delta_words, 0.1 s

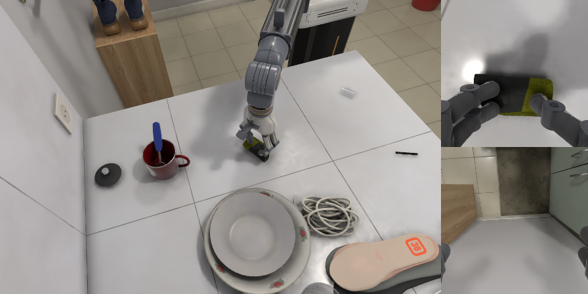R -361 439 959, 0 100 0, 29 0 -96, 126, tips 0 -75 146, 12 74 147, -12 74 147. L 64 667 464, 0 100 0, -71 0 70, 30, tips 0 24 146, 12 -23 147, -12 -23 147. Camera 696, -5 82 57, 100 6 0

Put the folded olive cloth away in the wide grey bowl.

R right 0 tipaway 0 L down 8 tipaway 0t500500500i500500500m500500500
